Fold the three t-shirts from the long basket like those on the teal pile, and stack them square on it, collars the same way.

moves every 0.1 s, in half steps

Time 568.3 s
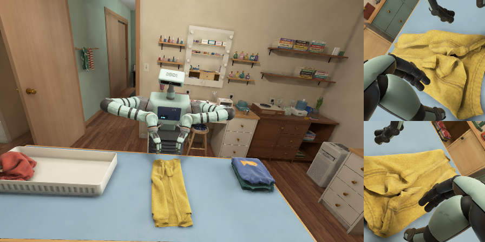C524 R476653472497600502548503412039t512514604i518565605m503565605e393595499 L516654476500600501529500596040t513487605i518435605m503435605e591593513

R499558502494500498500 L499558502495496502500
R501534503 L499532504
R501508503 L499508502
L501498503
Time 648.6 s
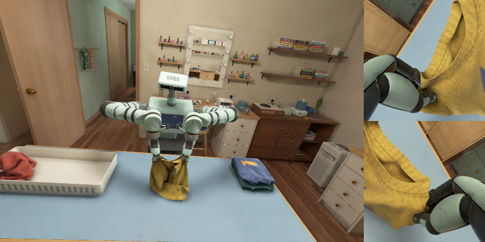C524 R480627421488593536526538411000t513538602i519547606m505544605e411584458 L522629421504593535513464593000t515463603i518452606m504461603e580578471

hold
R498472514498500499500 L499472513498500499500
R498446527 L498448525
R497436535498498499500 L495440533498500499500
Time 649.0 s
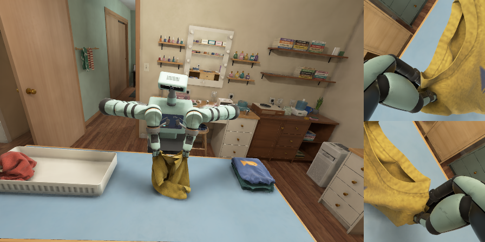C524 R479620425489593535526537411000t513538602i519547606m505544605e410581459 L522622424504594534513465593000t515463603i518452606m504461603e581575473

R497438535498498499500 L496442531497500501500
R496440531497500501500 L497442529497500501500
R498442527497500501500 L499442530498500499500
R500446528496500499500 L499446530496500499500
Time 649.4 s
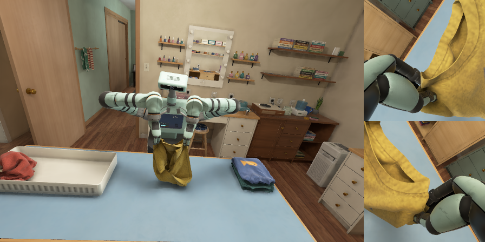C524 R479608431489594532527534410000t513538602i519547606m505544605e409573463 L521609431504595532513468594000t515463603i518452606m504461603e582568478

R497450529494500498500 L499450530496500500500
R497452529494500498500 L499452530496500500500
R499452530496500499500 L497452529493500501500
R497452529496500500500 L497452529
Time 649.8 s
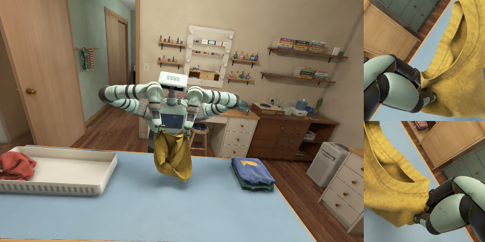C524 R478597437490595528527530409000t513538602i519547606m505544605e407567468 L521599437503596527513473595000t515463603i518452606m504461603e583562483

R498456527494500500500 L498456527496500500500
R500472517 L498472516
hold
hold
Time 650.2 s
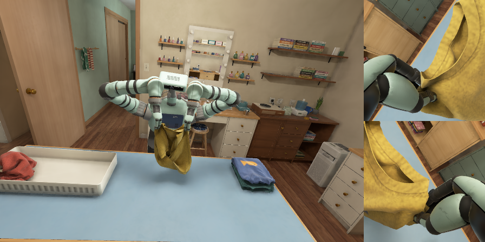C524 R478593440490596526527528408000t513538602i519547606m505544605e407564470 L521595439503597526513474596000t515463603i518452606m504461603e583559485

hold
L500496504
hold
hold
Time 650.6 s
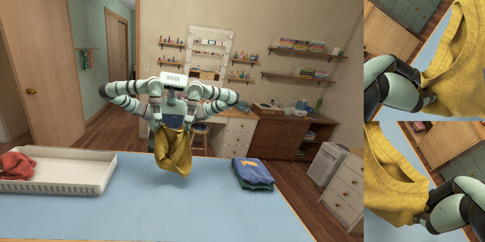C524 R478593440490596526527528408000t513538602i519547606m505544605e407564470 L521595439503597526513474596000t515463603i518452606m504461603e583559485

hold
hold
B500501500
L499498502 B499506500
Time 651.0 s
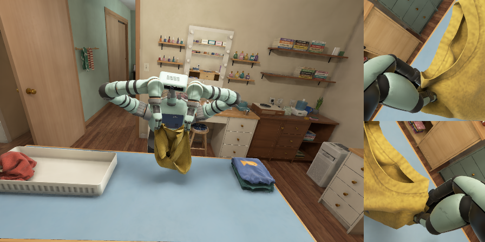C524 R478593440490596526527528408000t513538602i519547606m505544605e407564470 L521595439503597526513474596000t515463603i518452606m504461603e583559485

B498514500
R507496505500500500500 B497522500
B495529500
B494536500
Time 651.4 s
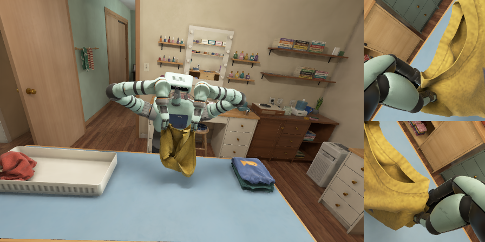C524 R489593442491596527527528408000t513538602i519547606m505544605e416564472 L532595442503597526513474596000t515463603i518452606m504461603e592559488

B494542501
B493548501
B491553500
B490558500
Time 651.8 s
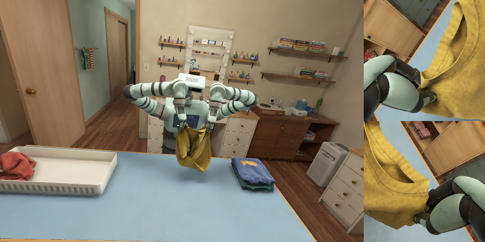C524 R511593447491596527528528408000t513538602i519547606m505544605e437564477 L553595446503596526513474596000t515463603i518452606m504461603e613559492

B490561501
B490564501
B490567500
B490569500
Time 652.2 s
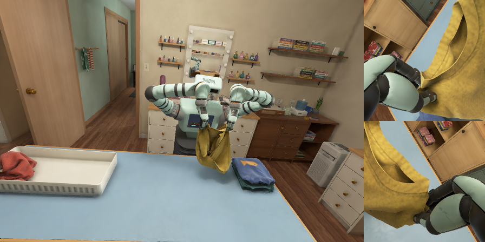C524 R540593454491596527528528408000t513538602i519547606m505544605e465564483 L583595453503597526513474596000t515463603i518452606m504461603e641559499

B489568501
B489567501
R498496506 B489567501
B490565500
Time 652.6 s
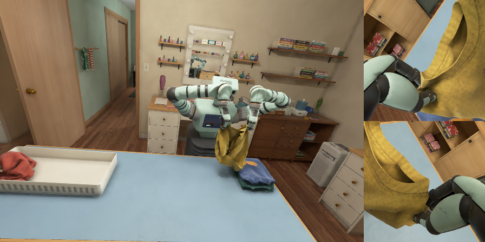C524 R571593461490596526528528408000t513538602i519547606m505544605e495564490 L613595461503597526513474596000t515463603i518452606m504461603e671559506

B491561500
B491557501
B491553501
B492548500
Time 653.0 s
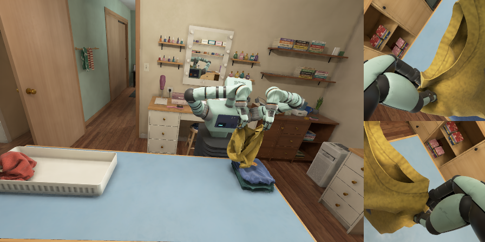C524 R596593467490596527528528408000t513538602i519547606m505544605e521564496 L638595466503597526512474596000t515463603i518452606m504461603e697559512

B494542500
B495535500
B495528500
B496521500
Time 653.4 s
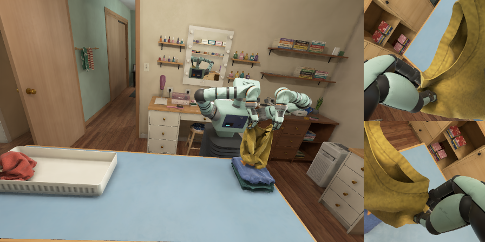C524 R611593470490596527528528408000t513538602i519547606m505544605e537564500 L653595470503597526512474596000t515463603i518452606m504461603e713559516

B498514500
hold
hold
hold
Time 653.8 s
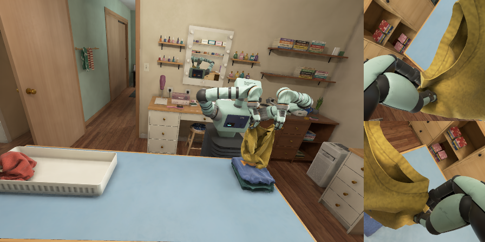C524 R612593471490596526528528408000t513538602i519547606m505544605e540564501 L655595470503597526512474596000t515463603i518452606m504461603e716559517

hold
hold
hold
hold
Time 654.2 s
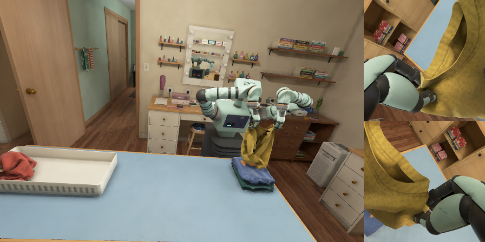C524 R612593471490596526528528408000t513538602i519547606m505544605e540564501 L655595471503597526512474596000t515463603i518452606m504461603e717559517

hold
hold
hold
hold
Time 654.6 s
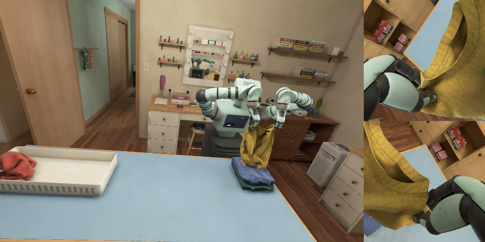C524 R612593471490596526528528408000t513538602i519547606m505544605e540564501 L655595470503597526512474596000t515463603i518452606m504461603e717559517

hold
hold
hold
hold
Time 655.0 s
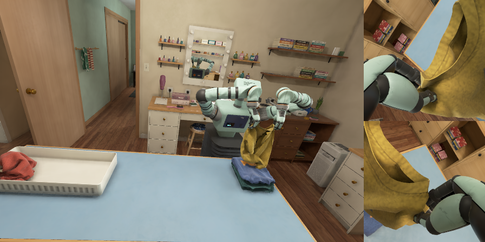C524 R612593471490596526528528408000t513538602i519547606m505544605e540564501 L655595470503597526512474596000t515463603i518452606m504461603e716559517

hold
hold
hold
hold
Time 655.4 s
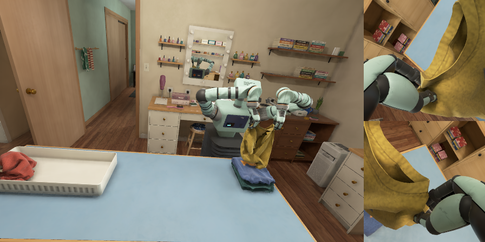C524 R612593471490596526528528408000t513538602i519547606m505544605e540564501 L655595470503597526512474596000t515463603i518452606m504461603e716559517

hold
hold
hold
hold
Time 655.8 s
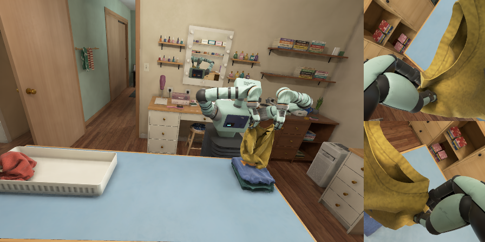C524 R612593471490596526528528408000t513538602i519547606m505544605e540564501 L655595470503597526512474596000t515463603i518452606m504461603e716559517

hold
hold
R501498481504500501500 L503498482503500499500
R502498462506500502500 L504498463506500500500
R503500454506500502500 L503498454506500500500
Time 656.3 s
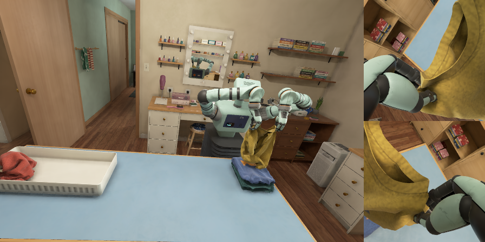C524 R612593465489595529528531409000t513538602i519547606m505544605e543564499 L655595465503596529513471595000t515463603i518452606m504461603e715560515

R503500454506500502500 L504498452507500499500
R503498456506500502500 L505498457507500499500
R502496458506500502500 L503498460504500500500
R504496458506500502500 L502498458504500500500
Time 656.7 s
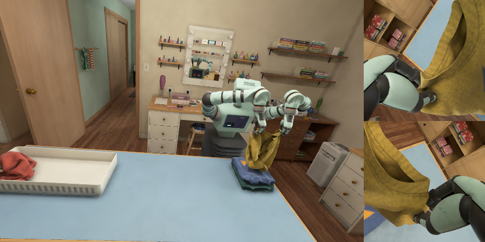C524 R613593454488593535527537411000t513538602i519547606m505544605e550566495 L656595454504594535512465593000t515463603i518452606m504461603e708562510

R503498456506500502500 L503498456507502499500
R503500456506500502500 L503498456507502499500
R502500458506502502500 L503498454504500500500
R502498458506502502500 L503498456504500500500
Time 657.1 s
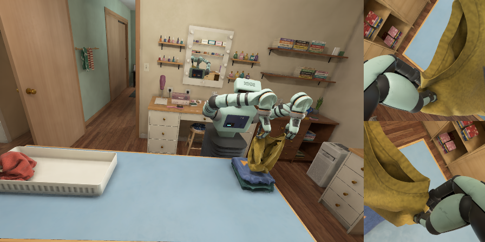C524 R614593444486590540526543413000t513538602i519547606m505544605e560568492 L657595444504591540513460591000t515463603i518452606m504461603e699566504

R503496460506500502500 L502496462504500500500
R500496478 L500498478
R499498497
R500496504
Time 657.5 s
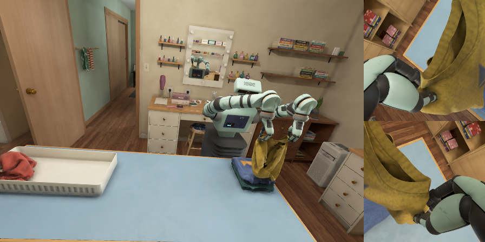C524 R614593439486589542525545414000t513538602i519547606m505544605e568570491 L657595439504591542513458590000t515463603i518452606m504461603e691568501

L500494506
hold
L501498503
hold
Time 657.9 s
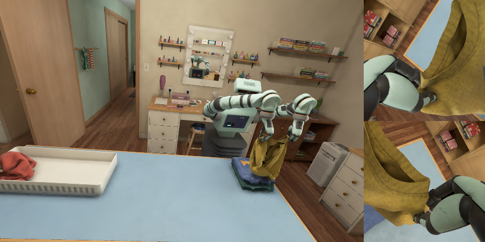C524 R614593439486590542525544414000t513538602i519547606m505544605e568570491 L657595439504591541513458590000t515463603i518452606m504461603e691568501

hold
hold
hold
hold
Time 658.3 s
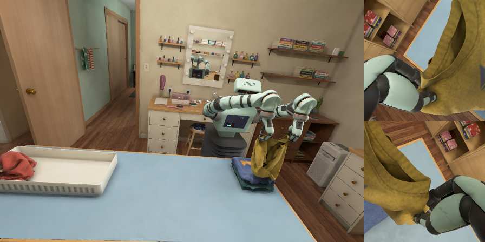C524 R614593439486590542525544414000t513538602i519547606m505544605e568570491 L657595439504591541513458590000t515463603i518452606m504461603e691568501

hold
hold
hold
hold
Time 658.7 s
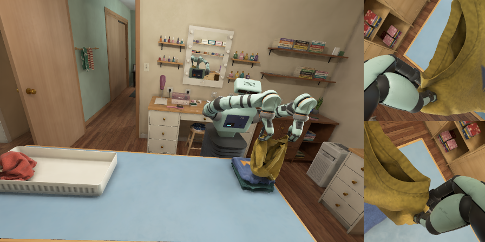C524 R614593439486590542525544414000t513538602i519547606m505544605e568570491 L657595439504591541513458590000t515463603i518452606m504461603e691568501

hold
hold
hold
hold
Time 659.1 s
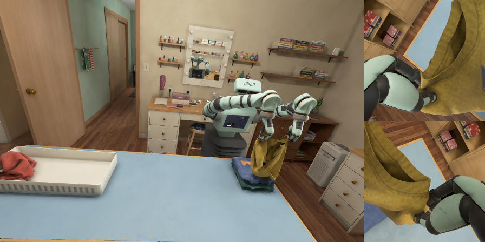C524 R614593439486590542525544414000t513538602i519547606m505544605e568570491 L657595439504591541513458590000t515463603i518452606m504461603e691568501

hold
hold
hold
hold
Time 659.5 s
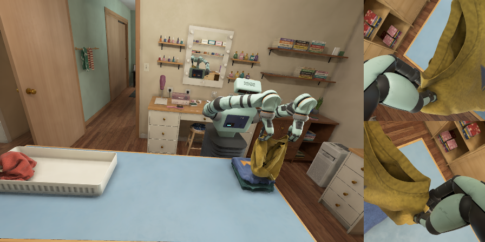C524 R614593439486590542525544414000t513538602i519547606m505544605e568570491 L657595439504591541513458590000t515463603i518452606m504461603e691568501

hold
hold
hold
hold
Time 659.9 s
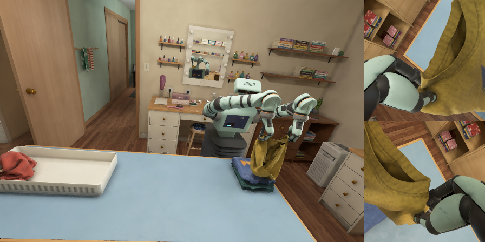C524 R614593439486590542525544414000t513538602i519547606m505544605e568570491 L657595439504591541513458590000t515463603i518452606m504461603e691568501

hold
hold
hold
hold
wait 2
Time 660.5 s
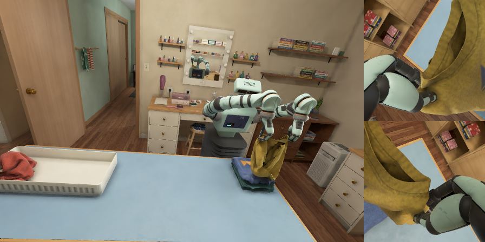C524 R614593439486590542525544414000t513538602i519547606m505544605e568570491 L657595439504591541513458590000t515463603i518452606m504461603e691568501

R498500527496500499500 L498500521497500501500
R494504552493500497500 L496504537494500500500
R491502559493500497500 L495502543491500501500
R491500559493500497500 L495502543491500501500
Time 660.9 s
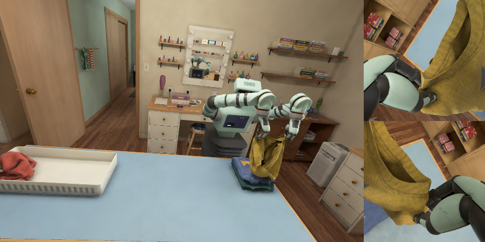C524 R613594447487592537526540412000t513538602i519547606m505544605e556568493 L656596445504593537513463592000t515463603i518452606m504461603e700566504

R494502558493500497500 L496504542493500501500
R493502555493500497500 L496504537493500501500
R494502553494500498500 L496504537493500501500
R493502555494500498500 L497504540492500503500
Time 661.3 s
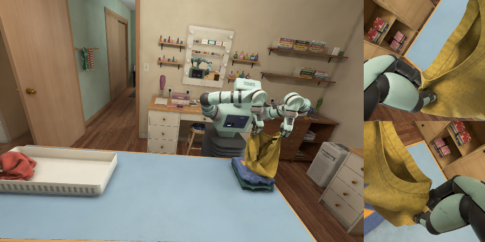C524 R612596459488594531527533410000t513538602i519547606m505544605e545567497 L655598453504595531513469594000t515463603i518452606m504461603e708564508

R494502558493500495500 L497504540490500503500
R494502558493500497500 L496504542491500501500
R493502555493500497500 L496504542493500501500
R493502555493500497500 L497504540493500501500
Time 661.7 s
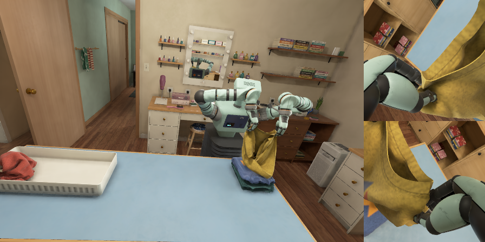C524 R610597471491596525528526408000t513538602i519547606m505544605e537565501 L654600462502597524514476596000t515463603i518452606m504461603e715563513

R495504556494500498500 L498504538493500501500
R496504552494500498500 L496504537494500500500
R497510533494500498500 L497512525496500500500
R498516514 L499520513497500501500
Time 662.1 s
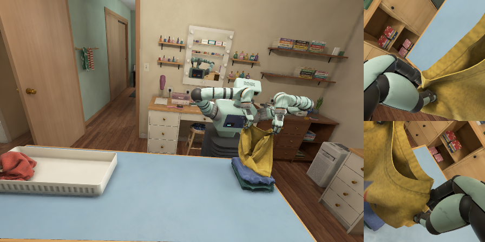C524 R609600481493598519528520406000t513538602i519547606m505544605e532564505 L653602468502598518514481597000t515463603i518452606m504461603e719563515

R500520504500500500500 L500524504
R501522503 L500524504498500499500
R500522504498500499500 L500524506
R499520508 L500524506497500501500
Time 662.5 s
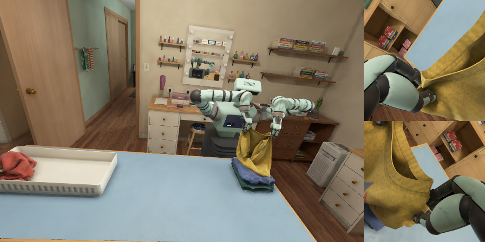C524 R610605482493598519528520406000t513538602i519547606m505544605e532566504 L654608469502599517513483598000t515463603i518452606m504461603e720565515

R499518508498500499500 L499522508
R500518504498500499500 L500520506
R501512503 L500512504
R499502502
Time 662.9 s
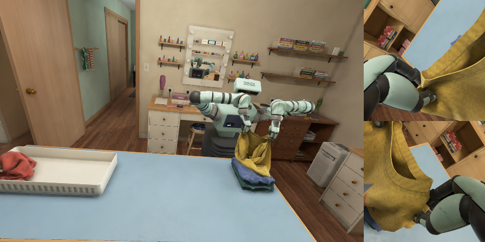C524 R610610482494598518528519406000t513538602i519547606m505544605e531568503 L653613470501599516514484598000t515463603i518452606m504461603e721567514

hold
hold
L501496503498500499500
hold
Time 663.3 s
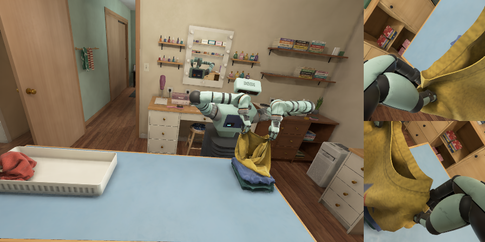C524 R609609482494598518528519406000t513538602i519547606m505544605e531568503 L653613470502599516514484598000t515463603i518452606m504461603e721566514

hold
hold
hold
R508492507498500499500 L506496496
R514488512497500501500 L515496489
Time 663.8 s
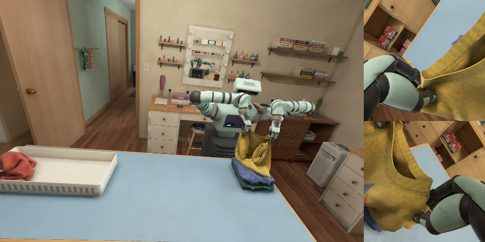C524 R610609483494598517528518406000t513538602i519547606m505544605e531567503 L654613469502599516514484598000t515463603i518452606m504461603e722567514

R518488514 L519496486497500501500
R519490512 L518498488
R510498506 L510506496
R503506503 L502514501
